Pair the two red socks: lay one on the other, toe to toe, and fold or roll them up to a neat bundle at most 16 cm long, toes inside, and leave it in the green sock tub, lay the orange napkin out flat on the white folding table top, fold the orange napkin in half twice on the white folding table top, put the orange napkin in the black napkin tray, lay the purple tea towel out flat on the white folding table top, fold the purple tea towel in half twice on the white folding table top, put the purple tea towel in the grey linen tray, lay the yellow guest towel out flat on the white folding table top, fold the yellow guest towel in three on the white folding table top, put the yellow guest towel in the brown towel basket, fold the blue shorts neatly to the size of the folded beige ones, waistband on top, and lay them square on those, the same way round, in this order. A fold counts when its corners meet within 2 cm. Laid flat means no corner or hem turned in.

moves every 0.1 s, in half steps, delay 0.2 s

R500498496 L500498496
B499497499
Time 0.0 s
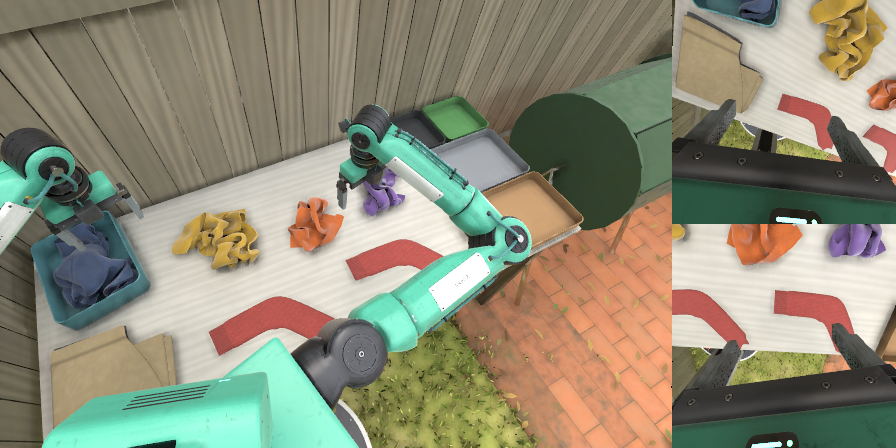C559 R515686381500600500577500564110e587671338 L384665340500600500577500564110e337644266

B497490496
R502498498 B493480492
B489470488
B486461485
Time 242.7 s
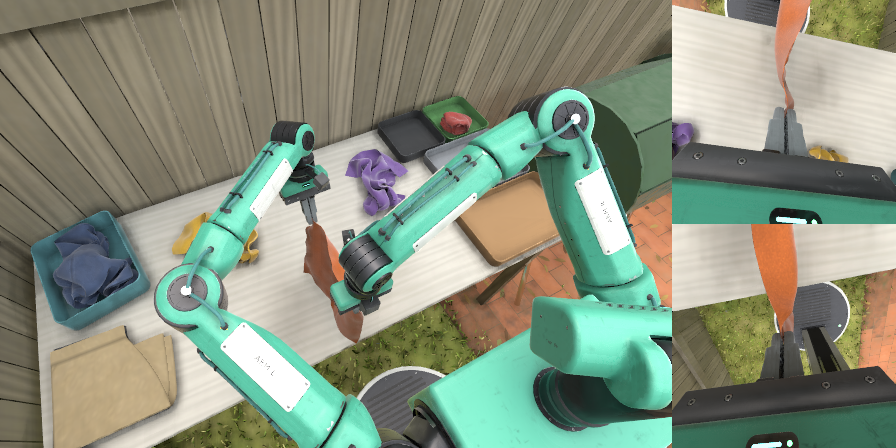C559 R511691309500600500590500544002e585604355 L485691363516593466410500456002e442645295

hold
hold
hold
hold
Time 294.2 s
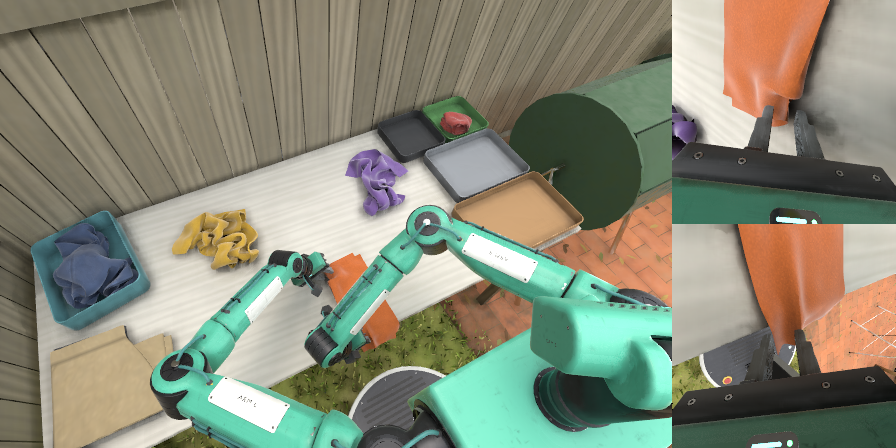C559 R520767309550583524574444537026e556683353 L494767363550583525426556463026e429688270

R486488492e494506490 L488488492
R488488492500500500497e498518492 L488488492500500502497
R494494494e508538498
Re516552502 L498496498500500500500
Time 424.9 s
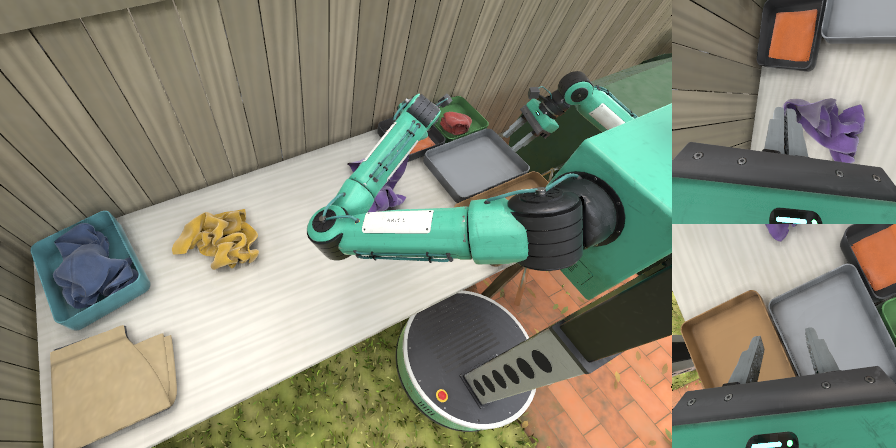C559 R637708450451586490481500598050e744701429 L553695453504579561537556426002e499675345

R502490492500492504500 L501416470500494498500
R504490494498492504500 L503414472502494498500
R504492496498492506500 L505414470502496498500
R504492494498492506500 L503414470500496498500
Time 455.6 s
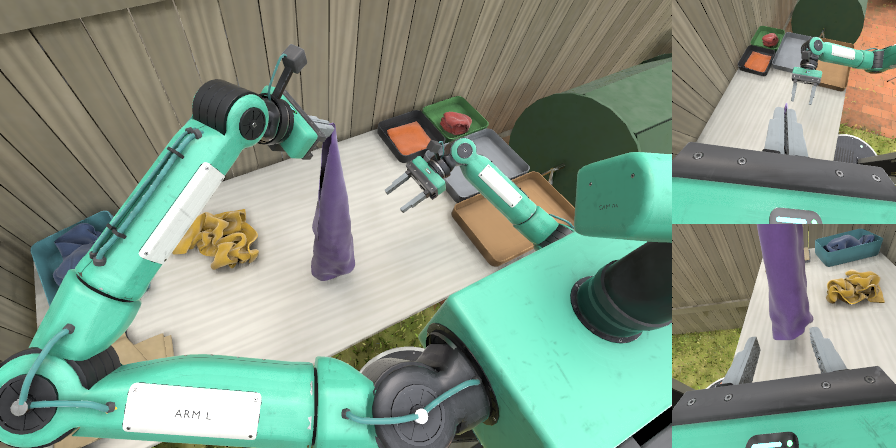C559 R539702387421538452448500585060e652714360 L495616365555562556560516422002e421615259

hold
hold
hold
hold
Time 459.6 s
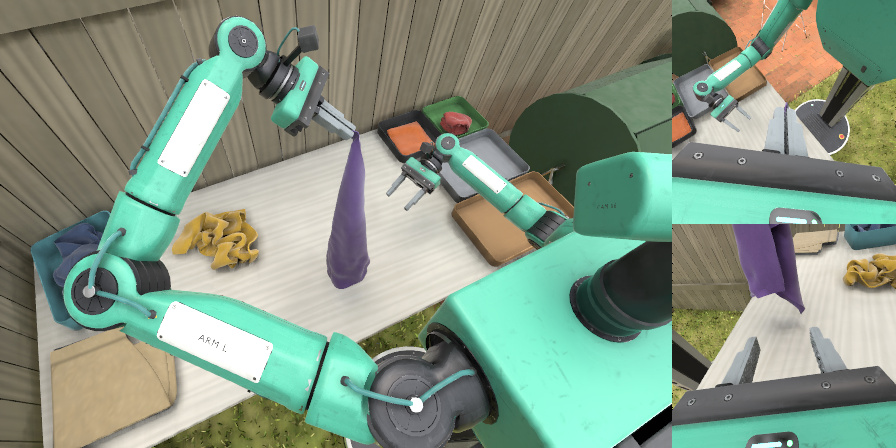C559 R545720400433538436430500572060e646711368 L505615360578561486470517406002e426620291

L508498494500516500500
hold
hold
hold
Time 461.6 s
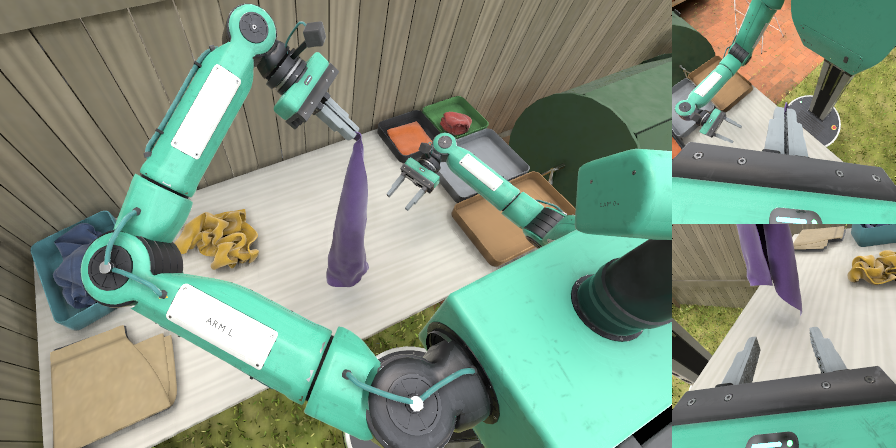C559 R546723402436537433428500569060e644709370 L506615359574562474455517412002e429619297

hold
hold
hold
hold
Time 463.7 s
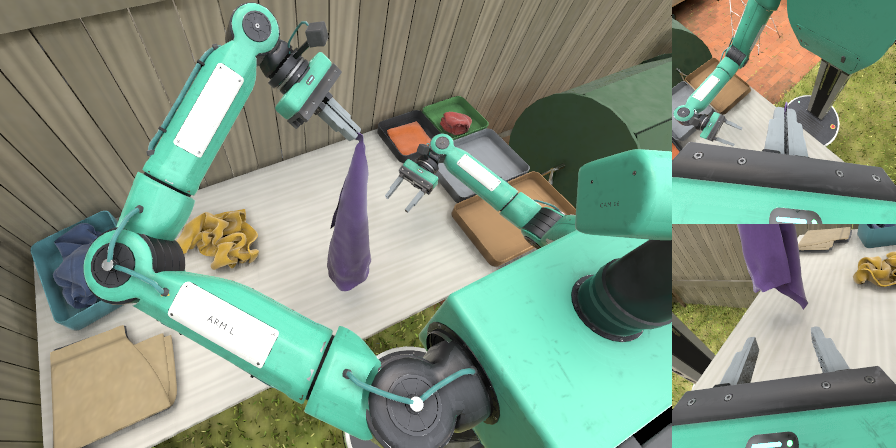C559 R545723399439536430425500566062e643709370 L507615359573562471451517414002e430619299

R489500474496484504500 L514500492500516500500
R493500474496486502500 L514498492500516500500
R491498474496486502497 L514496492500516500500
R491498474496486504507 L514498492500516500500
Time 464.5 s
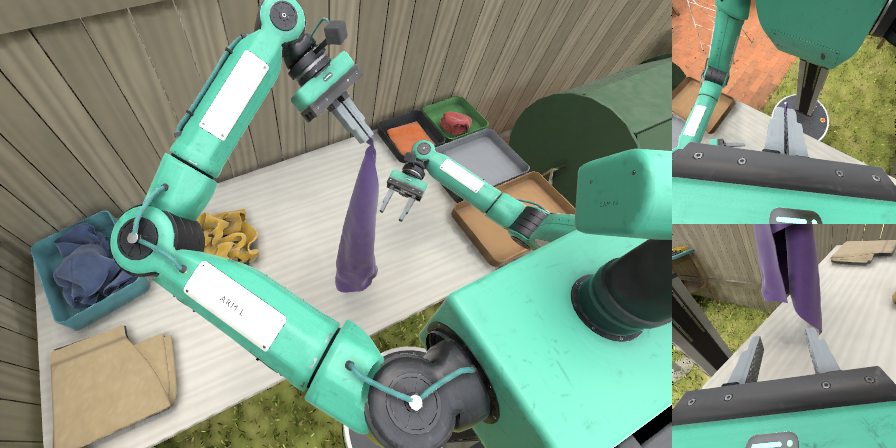C559 R540723389454529416412501548051e634709371 L512615357564562454433517428002e435620308

R491498474496484502500e476490513 L512500494500516500500
R489498474494486504500e476488513 L512498494500516500500
R489498476496486502497e476488513 L512496492500514500500
R491498476496486502500e476488511 L514496492500516500500
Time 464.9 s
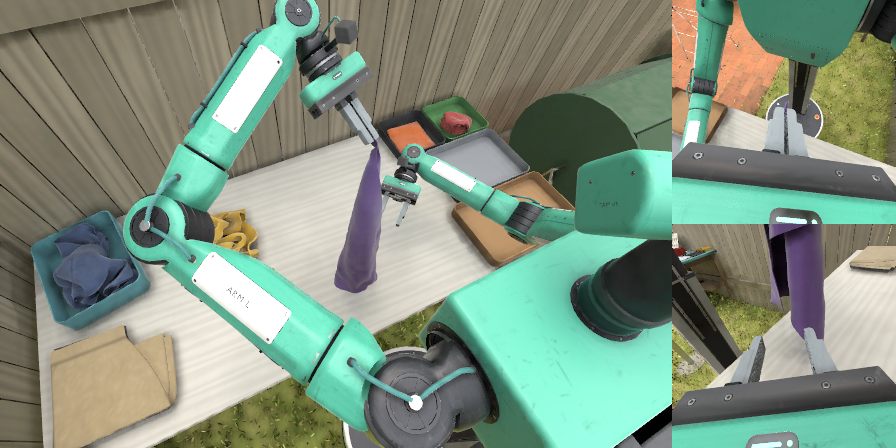C559 R538723384463525410407501538047e630707374 L514615356558562447425517437002e438620313

R492498478496488502500e476490511 L512498492500516500500
R496498486498492502500e484492508
hold
R500498496 L502498496
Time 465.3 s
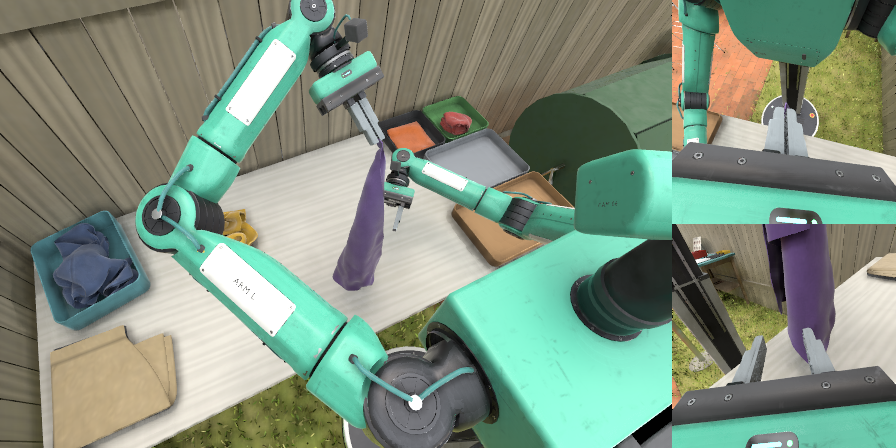C559 R535724379472521406404500529044e627705376 L516615355552562441418517446002e441619317

hold
hold
hold
hold
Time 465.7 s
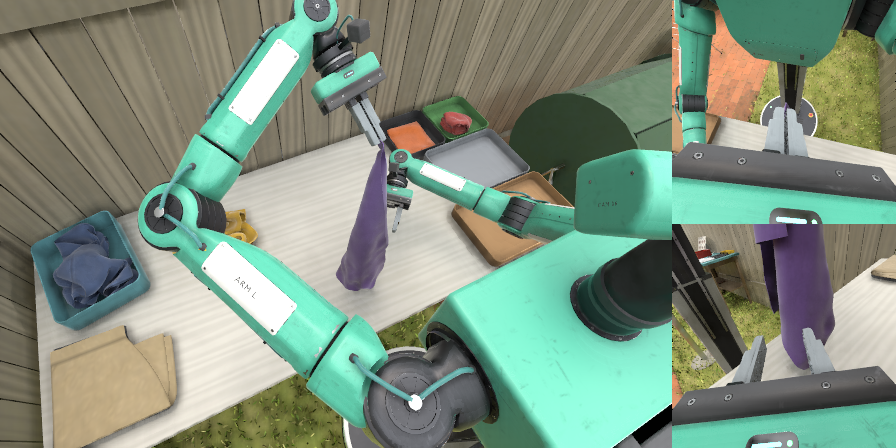C559 R535724378473521406404500527044e626705376 L516615355551562440417517446002e441619317

hold
hold
hold
hold
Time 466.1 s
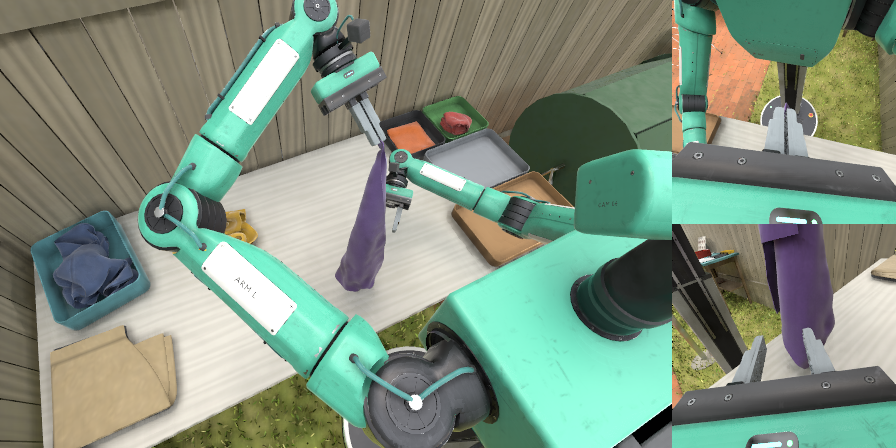C559 R535724378473521406404500527044e626705376 L516615355551562440417517446002e441619317

hold
hold
hold
hold
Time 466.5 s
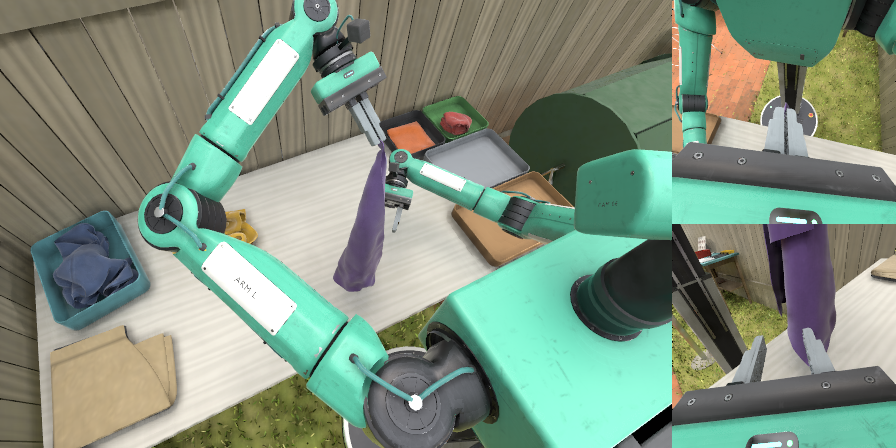C559 R535724378473521406404500527044e626705376 L516615355551562440417517446002e441619317

hold
hold
hold
hold
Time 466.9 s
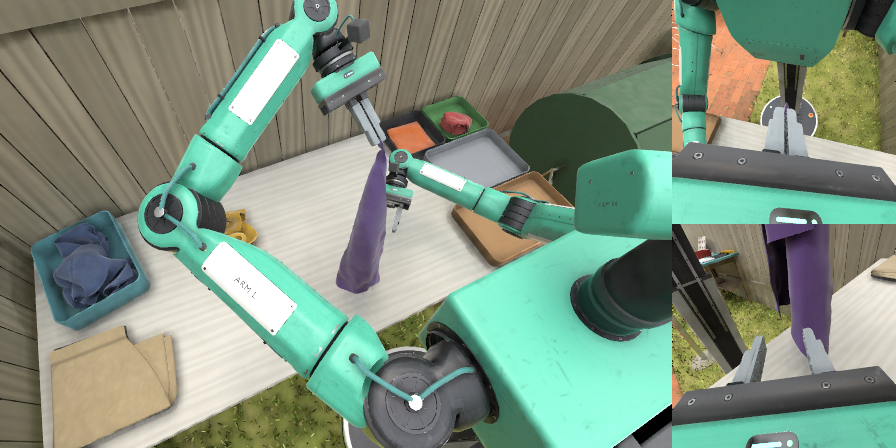C559 R535724378473521406404500527044e626705376 L516615355551562440417517446002e441619317

hold
hold
hold
hold
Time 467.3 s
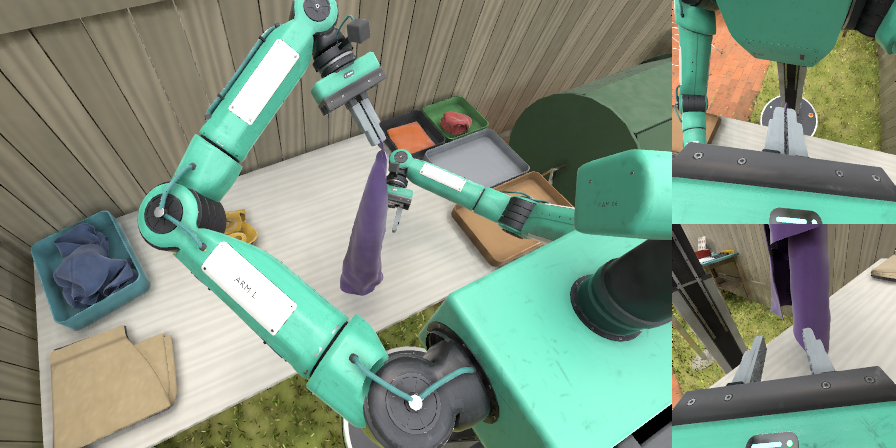C559 R535724378473521406404500527044e626705376 L516615355551562440417517446002e441619317

hold
hold
hold
hold
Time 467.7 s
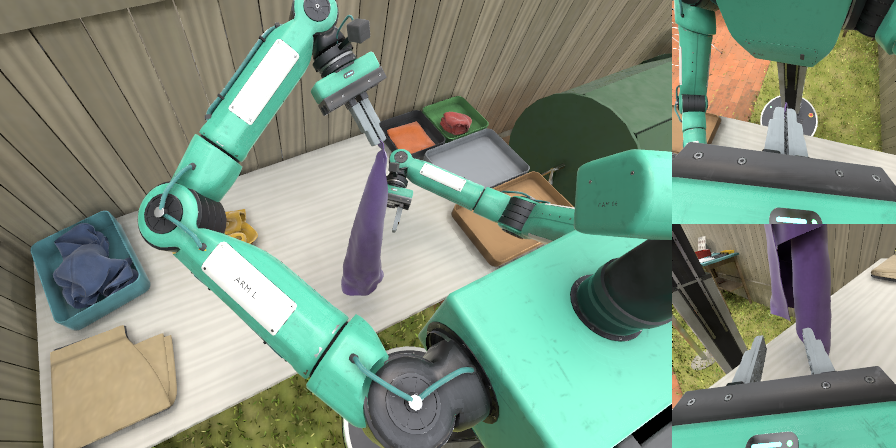C559 R535724378473521406404500527044e626705376 L516615355551562440417517446002e441619317

hold
hold
hold
hold
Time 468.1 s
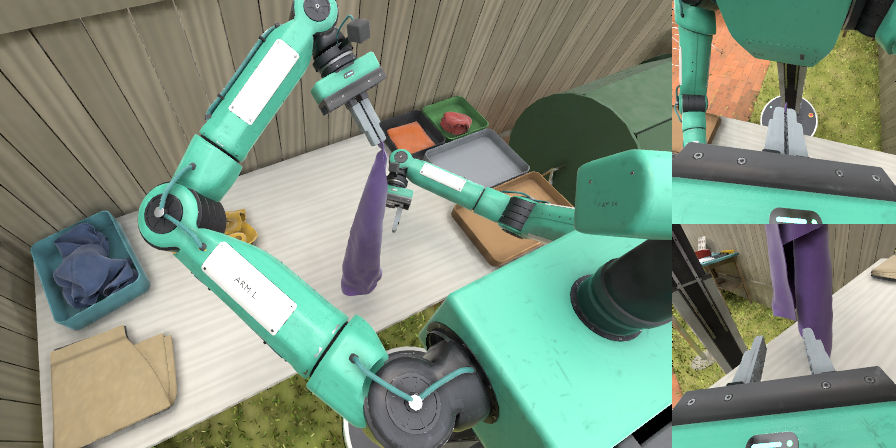C559 R535724378473521406404500527044e626705376 L516615355551562440417517446002e441619317

hold
hold
hold
hold
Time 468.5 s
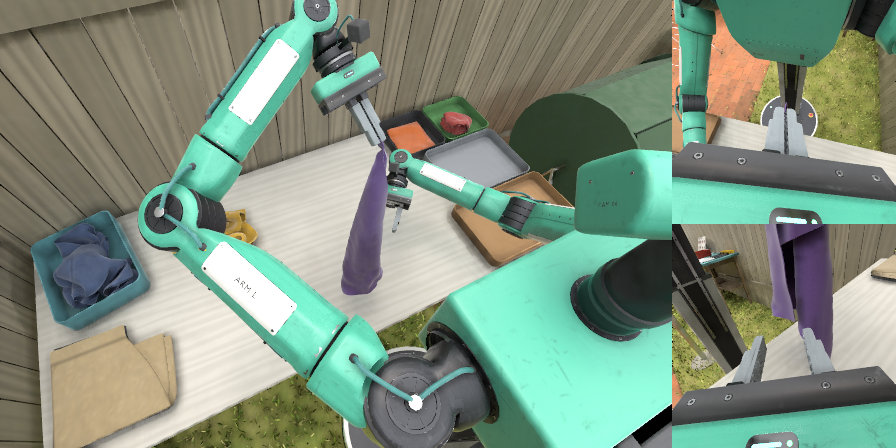C559 R535724378473521406404500527044e626705376 L516615355551562440417517446002e441619317

hold
hold
hold
hold
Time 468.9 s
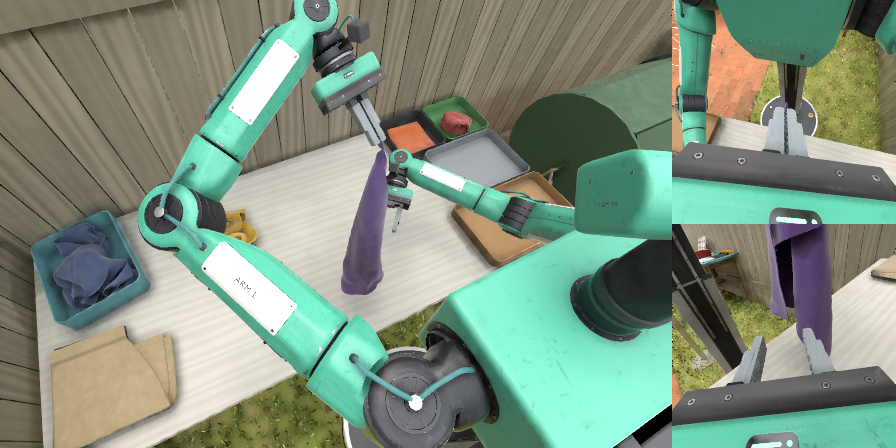C559 R535724378473521406404500527044e626705376 L516615355551562440417517446002e441619317

hold
hold
hold
hold
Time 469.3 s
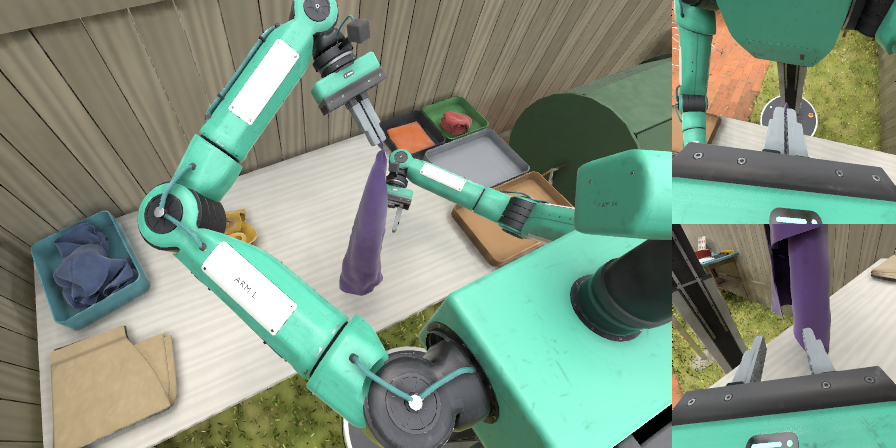C559 R535724378473521406404500527044e626705376 L516615355551562440417517446002e441619317

hold
hold
hold
hold
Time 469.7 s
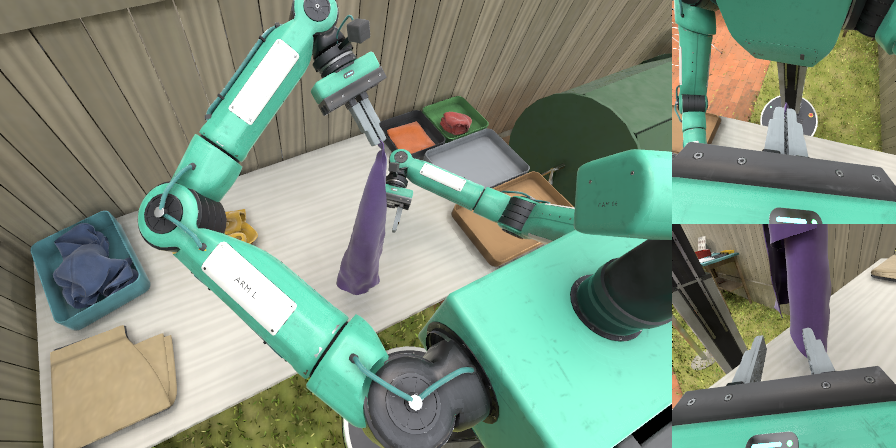C559 R535724378473521406404500527044e626705376 L516615355551562440417517446002e441619317

hold
hold
hold
hold
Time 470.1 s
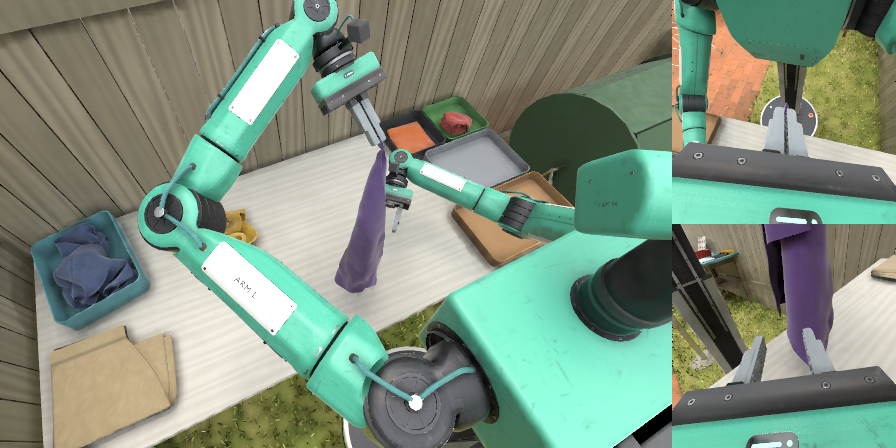C559 R535724378473521406404500527044e626705376 L516615355551562440417517446002e441619317

hold
hold
hold
hold
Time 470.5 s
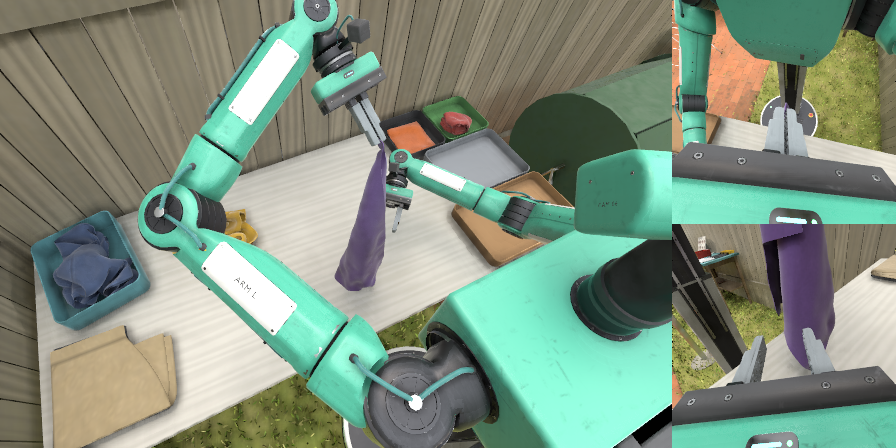C559 R535724378473521406404500527044e626705376 L516615355551562440417517446002e441619317

hold
hold
hold
hold
hold
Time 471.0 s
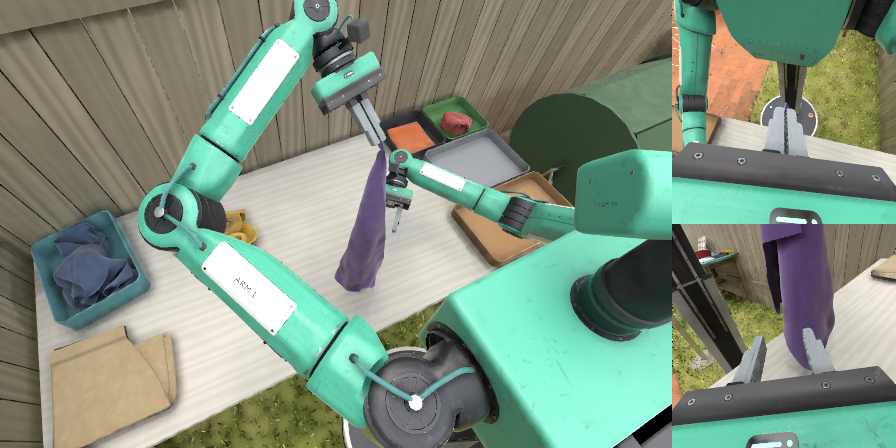C559 R535724378473521406404500527044e626705376 L516615355551562440417517446002e441619317

hold
hold
hold
hold
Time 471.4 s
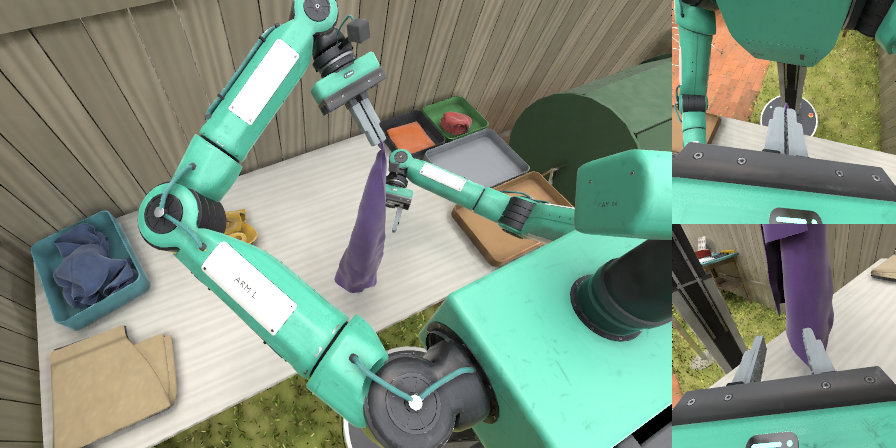C559 R535724378473521406404500527044e626705376 L516615355551562440417517446002e441619317

hold
hold
hold
hold
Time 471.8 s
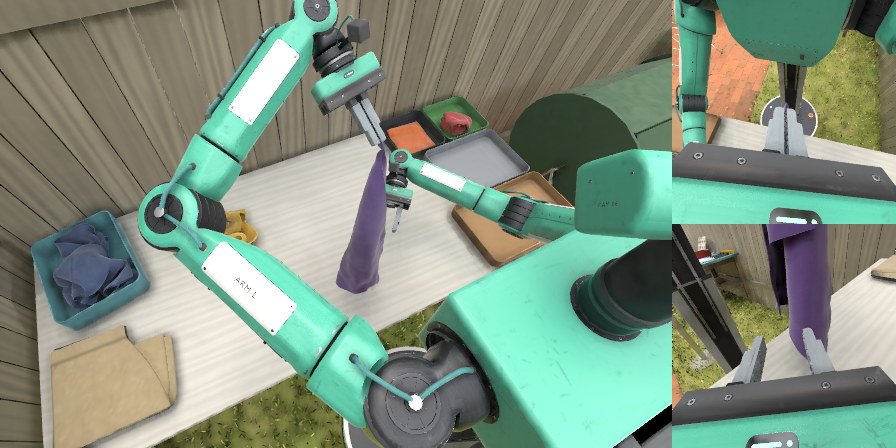C559 R535724378473521406404500527044e626705376 L516615355551562440417517446002e441619317

hold
hold
hold
hold
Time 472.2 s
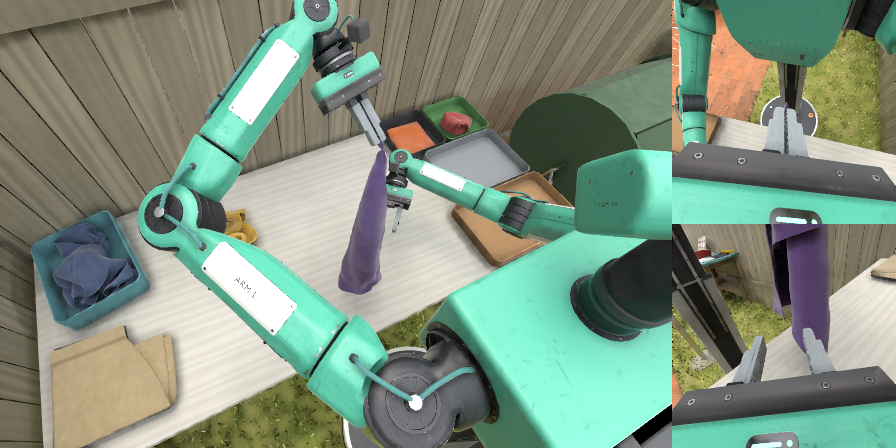C559 R535724378473521406404500527044e626705376 L516615355551562440417517446002e441619317

hold
hold
hold
hold
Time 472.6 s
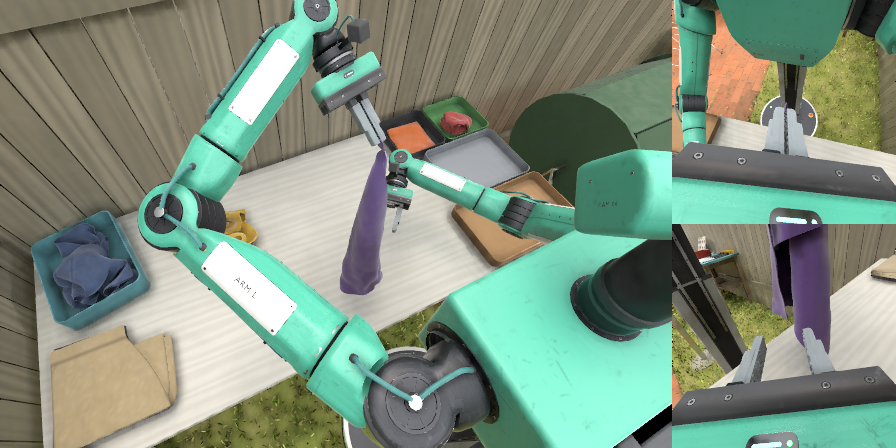C559 R535724378473521406404500527044e626705376 L516615355551562440417517446002e441619317

hold
hold
hold
hold
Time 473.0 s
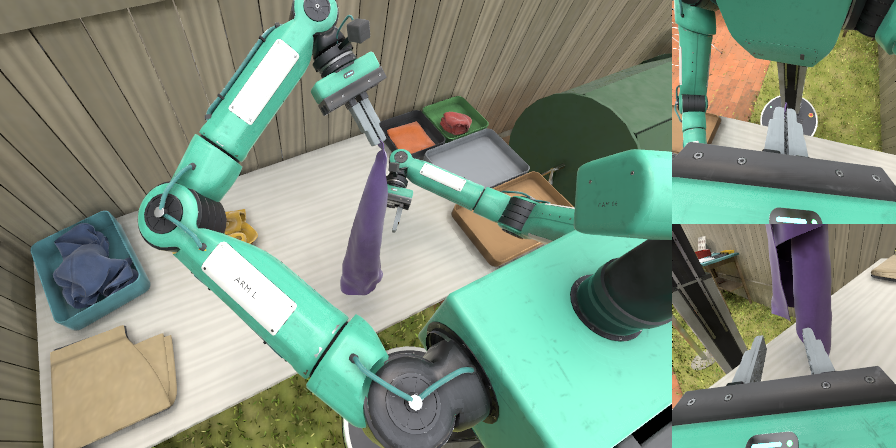C559 R535724378473521406404500527044e626705376 L516615355551562440417517446002e441619317

hold
hold
hold
hold
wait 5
